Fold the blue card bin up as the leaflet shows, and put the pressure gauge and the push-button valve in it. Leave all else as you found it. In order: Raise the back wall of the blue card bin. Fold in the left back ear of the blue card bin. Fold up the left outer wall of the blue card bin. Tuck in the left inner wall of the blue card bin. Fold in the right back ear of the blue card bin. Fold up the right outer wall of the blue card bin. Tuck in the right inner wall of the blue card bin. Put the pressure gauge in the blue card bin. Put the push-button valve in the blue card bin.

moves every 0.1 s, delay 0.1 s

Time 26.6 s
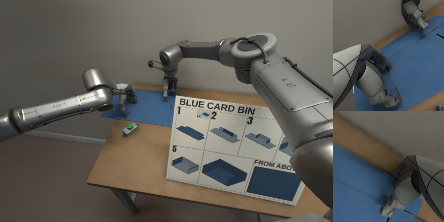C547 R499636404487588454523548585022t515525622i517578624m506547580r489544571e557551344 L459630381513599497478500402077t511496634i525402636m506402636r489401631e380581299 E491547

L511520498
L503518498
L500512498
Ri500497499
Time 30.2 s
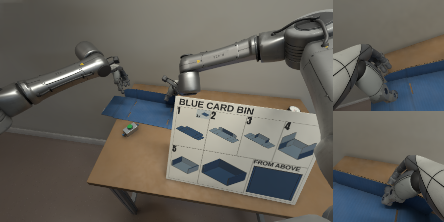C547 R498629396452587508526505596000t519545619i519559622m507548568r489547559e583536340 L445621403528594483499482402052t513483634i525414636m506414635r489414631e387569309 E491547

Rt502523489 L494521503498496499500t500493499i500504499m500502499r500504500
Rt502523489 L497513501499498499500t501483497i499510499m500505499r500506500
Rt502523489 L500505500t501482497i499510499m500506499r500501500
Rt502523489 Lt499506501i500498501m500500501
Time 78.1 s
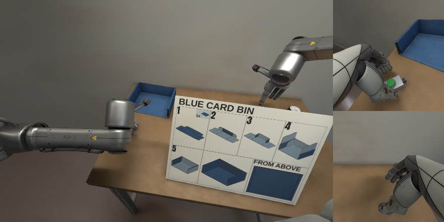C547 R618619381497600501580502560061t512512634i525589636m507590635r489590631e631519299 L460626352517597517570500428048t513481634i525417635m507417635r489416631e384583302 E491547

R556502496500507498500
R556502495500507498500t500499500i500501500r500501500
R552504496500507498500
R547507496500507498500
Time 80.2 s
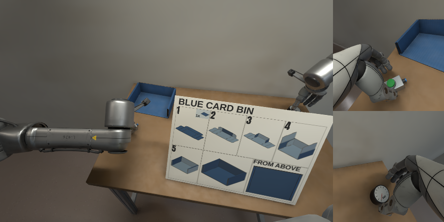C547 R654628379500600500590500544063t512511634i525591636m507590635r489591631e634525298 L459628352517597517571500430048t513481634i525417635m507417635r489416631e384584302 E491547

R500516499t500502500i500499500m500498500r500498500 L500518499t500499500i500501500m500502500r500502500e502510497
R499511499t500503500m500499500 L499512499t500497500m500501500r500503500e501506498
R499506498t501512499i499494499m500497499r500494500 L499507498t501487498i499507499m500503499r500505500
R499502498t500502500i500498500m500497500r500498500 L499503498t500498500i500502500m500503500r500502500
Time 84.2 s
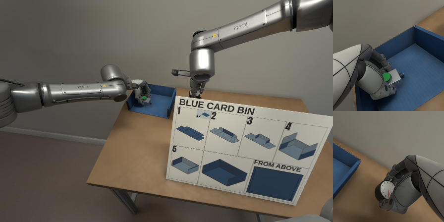C547 R527613384501600500528500596042t513519634i525577636m506577635r489572631e587513333 L471635396522597491463500407029t515473634i526427635m506427636r489428632e392561313 E491547

R500499499500500501500t501531492 Lt500499500i500499500m500499500r500498500
Rt501531492m501489497 Lt500501500i500497500m500497500r500497500
Rt501531492 Lt499506499i500493500m500494500r500493500
Rt501531492 Lt499506499
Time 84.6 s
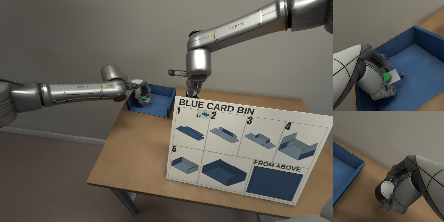C547 R527613384500600500528500596042t513519634i525577636m507577636r489572631e587514333 L471635396522597491463500407033t515474634i526425635m506425636r489425632e392561313 E491547

Rt501531492 Lt499503500i499497500m500498500r500497500
R501498498t500531492 Li499501500
Rt500530492
Rt500530492 Lt500499500
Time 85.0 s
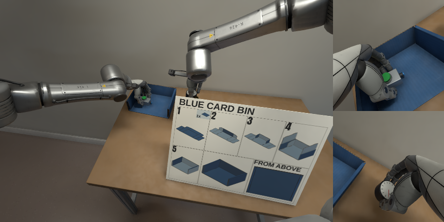C547 R527613384500600500528500596042t513519634i525577636m507577636r489572631e588513333 L471635396522597491463500407041t514478634i525421635m506421636r489421632e392561313 E491547

R500499499t500530492i498482495
Rt500530492
Rt500530492 L500494499
Rt500530492i497482495 L500486498
R493499500t500530492 L500475498
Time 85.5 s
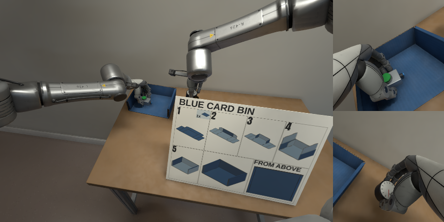C547 R527613384500600500528500596042t513519634i526577636m507577636r489572631e588513332 L471632396522597491463500407040t514478634i525421635m506421636r489421632e392560313 E491547

R482499501t500530492 L499466498e498477502
R469499503t500530492 L492462498500498500500t500501500i500499500m500499499r500499500e493473498
R460498505t500530492 L480462498500495501500
R455498506t500531492i498481495 L467466497500492503500t500503500i500497500m500496500r500497500
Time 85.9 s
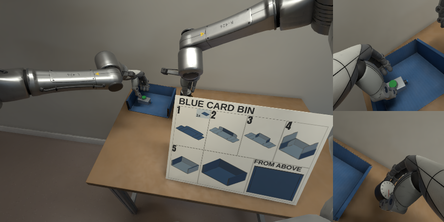C547 R516613386500600500528500596042t513519634i525577636m507577636r489572631e578515336 L467618395522597492466500406041t514478634i525421635m506421635r489420632e387550311 E491547

R454499506t500531492 L455474496500490504500
R455499506t500531492 L448479496500488505500t500503500i500497500m500497500r500497500
R457501506t500530492 L446482496499487505500t500503500i500497500m500497500r500497500e478484482
R464507505t500530492i497482495 L452483497499488505500i500497500e483485485
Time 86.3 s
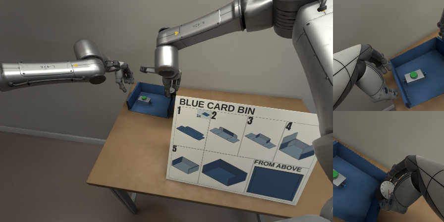C547 R498613389500600500528500596042t513519634i526577636m507577636r489572631e562518340 L447609395517598495482499402048t513481634i525417635m506417635r489416632e377543304 E491547

R474517503t500530492 L461486497500490504500t500503500i500497500m500498500r500497500e487486487
R485528501t500530492 L474491498500493503500e493494493
R494537500t500530492 L488495498i500499500m500499500e498499498
R500537500t500531492i498481495 Le502500502
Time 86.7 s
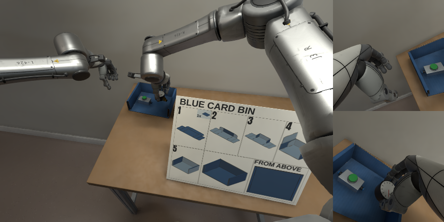C547 R490626390501600500528500596042t513519634i525577636m507577636r489572631e553527343 L435605394514599497492498400053t513484634i525414635m506415635r489414632e373539299 E491547

R503533499t500531492
R502521499t500531492
R501511498t500531492
R501505499t500530492
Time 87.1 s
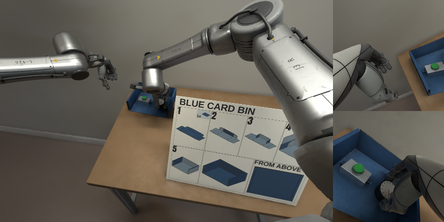C547 R490634390500600500528500596042t513519634i525577636m507577636r489572631e551533343 L435605394514599497492498400053t513484634i525414635m506414635r489414632e373539299 E491547

Rt500530492
Rt500530492i498482495
Rt500530492
Rt500530492
Rt500530492
Rt500530492
Rt500530492m500489496 L503498499
Rt500530492
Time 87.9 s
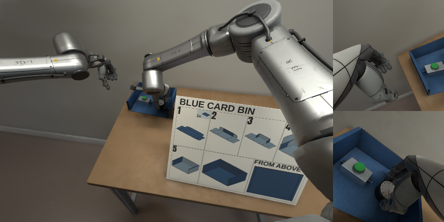C547 R490635390500600500528500596042t513519634i526577635m507577636r489572631e551534344 L435605394514599497492498400053t513484634i525414635m506414635r489414632e373539300 E491547

Rt500531492
Rt501531492i497482495
Rt501532492i497481495
Rt500524495i498486497m500491498
Rt500508499i500495499m500497499
Rt500499500i501500500m500501500
Ri500501500r500501500
Rm500501500r500502500
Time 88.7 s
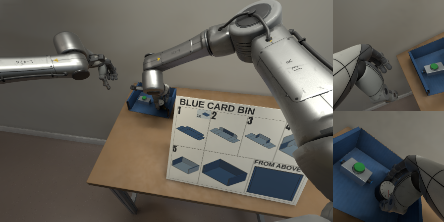C547 R490635390500600500528500596046t513517634i526579636m507579636r489572631e551534344 L436605394514599497492498400053t513484634i525414635m506414635r489414632e373539299 E491547

Rt500500499i500501500m500501500r500502500
Rt500498500i500503500m500503500r500504500
Rt499495500i500508500m500507500r500508500
Ri499507500m500507500r500512500
Rt500499500r500510500
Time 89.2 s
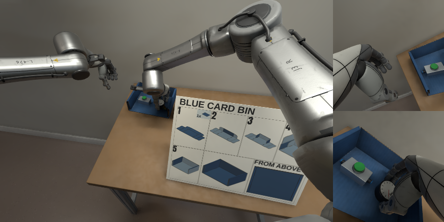C547 R490635390500600500528500596057t512513634i526586636m507585636r489581631e551534344 L436605394514599497492498400053t513484634i525414635m506414635r489414632e373539299 E491547

R501497499t500502500m499502500r500506500
R501490499m499500500
R501481499
R501472498 L501499499
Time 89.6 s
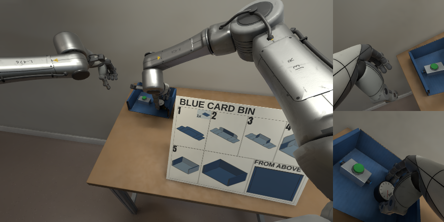C547 R490631390500600500528500596056t513514634i525587636m506587636r489587631e552531343 L436605394514599497492498400053t513484634i525414635m506414635r489414632e373539299 E491547

R501466498t500499500i500502500m500502500r500502500
R501460499e505475495
R502458499
R503460498t499497500i500503500m500503500r500503500
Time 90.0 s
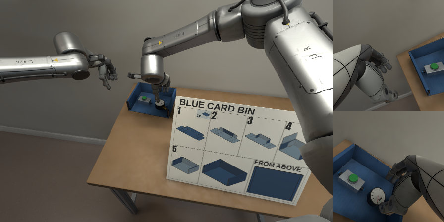C547 R490616390500600501528499596059t513514634i525588636m506589636r489589631e555521341 L436605394514599497492498400053t513484634i525414635m506414635r489414632e373539299 E491547

R504465498t500498500i500501500m500501500r500501500
R505467498t499496500i500504500m500504500r500504500
R505468498t500499500i500501500m500501500r500501500
R504471498t499496500i500504500m500504500r500504500
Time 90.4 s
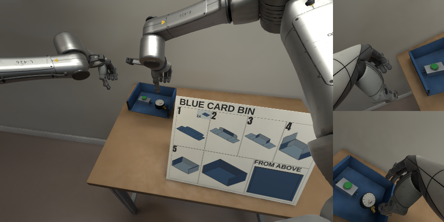C547 R492601390500600501528500596065t512510634i525592636m506592636r489592631e559513339 L436605394514599497492498400053t513484634i525414635m506414635r489414632e373539299 E491547

R503478499t499496500i500504500m500504500r500504500
R502488499
hold
hold
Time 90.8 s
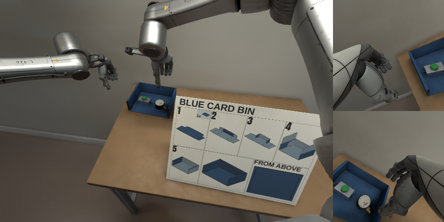C547 R492597390500600500528500596073t511507634i525595636m506596636r488596631e561510337 L436605394514599497492498400053t513484634i525414635m506414635r489414632e373539299 E491547

hold
hold
hold
R502499498
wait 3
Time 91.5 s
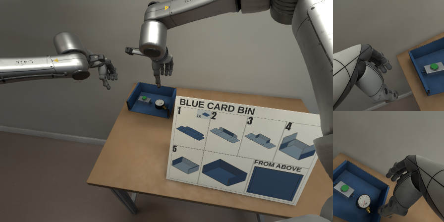C547 R493597389500600500528500596073t511507634i525595636m506596636r488596631e561510337 L436605394514599497492498400053t513484634i525414635m506414635r489414632e373539300 E491547

hold
hold
hold
hold
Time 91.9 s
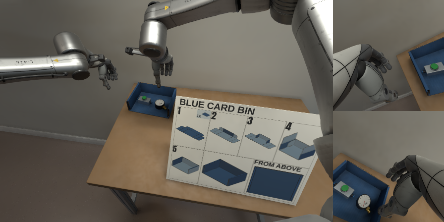C547 R493597389500600500528500596073t511507634i525595636m506596636r488596631e561510337 L436605394514599497492498400053t513484634i525414635m506414635r489414632e373539300 E491547

hold
hold
hold
hold
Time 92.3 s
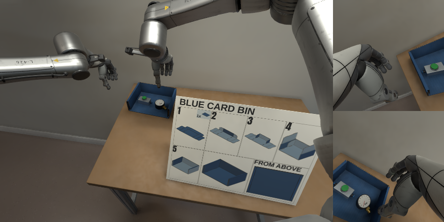C547 R493597389500600500528500596073t511507634i525595636m506596636r488596631e561510337 L436605394514599497492498400053t513484634i525414635m506414635r489414632e373539300 E491547

done
